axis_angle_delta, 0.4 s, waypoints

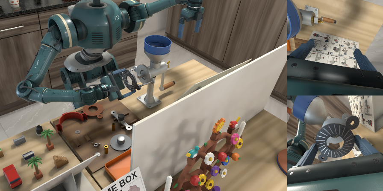R 408 -75 973, 0 100 -1, 76 -1 -65, 101. L 440 264 1150, 0 0 -100, 0 100 0, 110. Base. Camera 1192 -697 1682, -58 54 -62, 64 77 7

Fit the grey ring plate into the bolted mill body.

right position: 0.0 0.7 0.3; rotation: 0.98 -0.22 0.00 0.7; gripper: 9.4
left position: 0.0 0.0 0.0
base: 0.0 0.0 0.0
